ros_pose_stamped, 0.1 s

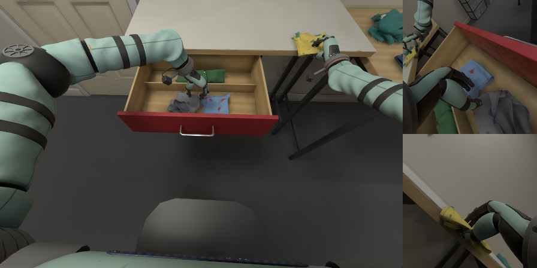R 766 -408 860, 77 1 -64, 64 0 77, 16, tips 13 26 105, 18 54 106, 3 54 105. L 577 50 790, 0 17 -98, -1 98 17, 30, tips 13 -18 105, 18 -60 105, 3 -61 105. Base. Head 3 50. Camera 193 3 1244, 43 3 -90, 5 -100 -1
right_pose: {position: {x: 0.7665, y: -0.4083, z: 0.8597}, orientation: {x: 0.638, y: 0.641, z: 0.304, w: 0.299}}
right_gripper: {position: 0.0159}
right_thumb: {thumb_x: 0.0128, thumb_y: 0.0258, thumb_z: 0.1047}
right_index: {index_x: 0.0178, index_y: 0.0544, index_z: 0.1056}
right_middle: {middle_x: 0.0033, middle_y: 0.0542, middle_z: 0.1053}
left_pose: {position: {x: 0.5768, y: 0.0504, z: 0.7897}, orientation: {x: -0.007, y: 0.996, z: 0.088, w: 0.001}}
left_gripper: {position: 0.0296}
left_thumb: {thumb_x: 0.0127, thumb_y: -0.0184, thumb_z: 0.1047}
left_index: {index_x: 0.0178, index_y: -0.0603, index_z: 0.1052}
left_middle: {middle_x: 0.0034, middle_y: -0.0608, middle_z: 0.1053}
base: {forward: 0.0000, left: 0.0000, turn_left: 0.000}
head: {pan: 0.051, tilt: 0.872}

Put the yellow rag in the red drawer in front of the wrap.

right_pose: {position: {x: 0.7650, y: -0.4089, z: 0.8602}, orientation: {x: 0.638, y: 0.642, z: 0.304, w: 0.299}}
right_gripper: {position: 0.0074}
right_thumb: {thumb_x: 0.0128, thumb_y: 0.0303, thumb_z: 0.1047}
right_index: {index_x: 0.0178, index_y: 0.0485, index_z: 0.1055}
right_middle: {middle_x: 0.0033, middle_y: 0.0492, middle_z: 0.1053}
left_pose: {position: {x: 0.5767, y: 0.0504, z: 0.7898}, orientation: {x: -0.007, y: 0.996, z: 0.088, w: 0.001}}
left_gripper: {position: 0.0299}
left_thumb: {thumb_x: 0.0129, thumb_y: -0.0187, thumb_z: 0.1048}
left_index: {index_x: 0.0178, index_y: -0.0604, index_z: 0.1052}
left_middle: {middle_x: 0.0034, middle_y: -0.0600, middle_z: 0.1052}
base: {forward: -0.0002, left: 0.0000, turn_left: 0.000}
